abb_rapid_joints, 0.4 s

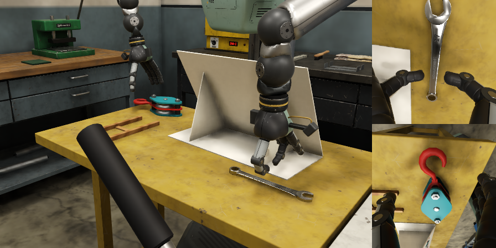R joints 96 47 -114 128 -63 -2 -41, 366 -155 962, -10 18 -98, -87 -49 0, 126, tips 0 -73 146, 23 74 146, 0 74 147, -23 74 147. L joints 99 88 -124 97 -69 0 -62, 344 565 905, -8 -3 -100, 93 34 -9, 28, tips 0 24 129, 23 -100 131, 0 -22 131, -23 -103 129. Torso joints 831. Base. Camera 864 1139 1263, -44 -84 -32, -89 46 0
T_ROB_R: MoveAbsJ [95.7,47.1,-114.2,128.4,-62.6,-1.8,-41.0], vmax, fine, tool0;
T_ROB_R: g_MoveTo 126.1;
T_ROB_R: Set_thumb [0.0,-73.1,146.0];
T_ROB_R: Set_index [23.0,74.3,146.2];
T_ROB_R: Set_middle [0.0,73.7,146.6];
T_ROB_R: Set_ring [-23.0,73.7,146.6];
T_ROB_L: MoveAbsJ [99.0,88.1,-123.8,96.5,-69.5,-0.1,-61.8], vmax, fine, tool0;
T_ROB_L: g_MoveTo 28.1;
T_ROB_L: Set_thumb [0.0,23.9,128.9];
T_ROB_L: Set_index [23.0,-100.4,131.2];
T_ROB_L: Set_middle [0.0,-21.9,130.7];
T_ROB_L: Set_ring [-23.0,-102.9,128.8];
Set_torso [830.6];
Set_base [0.0,0.0,0.0];

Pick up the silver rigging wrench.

T_ROB_R: MoveAbsJ [94.7,50.8,-114.4,126.1,-60.4,1.4,-46.8], vmax, fine, tool0;
T_ROB_R: g_MoveTo 112.9;
T_ROB_R: Set_thumb [0.0,-64.5,145.1];
T_ROB_R: Set_index [23.0,62.7,146.6];
T_ROB_R: Set_middle [0.0,62.9,146.9];
T_ROB_R: Set_ring [-23.0,63.3,146.7];
T_ROB_L: MoveAbsJ [98.3,87.8,-124.1,96.4,-68.4,-0.1,-61.6], vmax, fine, tool0;
T_ROB_L: g_MoveTo 28.2;
T_ROB_L: Set_thumb [0.0,23.6,128.9];
T_ROB_L: Set_index [23.0,-103.1,128.6];
T_ROB_L: Set_middle [0.0,-22.3,130.7];
T_ROB_L: Set_ring [-23.0,-103.3,129.2];
